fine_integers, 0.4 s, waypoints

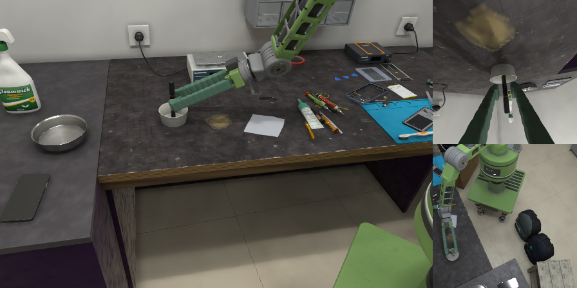R 904 -52 80, 76 43 -49, -50 87 -2, 36. Camera 314 648 632, 42 -66 -62, -83 -56 4
90390,-5225,7981,-5483,20189,2994,3559

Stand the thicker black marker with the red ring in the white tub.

89522,-5729,8641,-5505,20274,2975,3959
